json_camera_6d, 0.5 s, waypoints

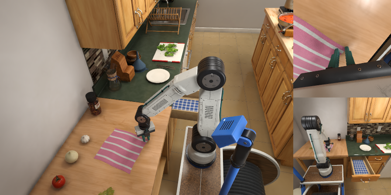R -3 258 1205, 8 74 66, 94 -28 20, 18. Camera 1924, -8 -75 -66
{"arm": {"position": [-0.003, 0.258, 1.205], "rotation": [-0.337, -0.608, 0.719, 0.938, -0.279, 0.204], "gripper": 0.018}}

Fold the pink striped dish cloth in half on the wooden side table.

{"arm": {"position": [-0.003, 0.262, 1.209], "rotation": [-0.337, -0.608, 0.718, 0.938, -0.279, 0.204], "gripper": 0.018}}
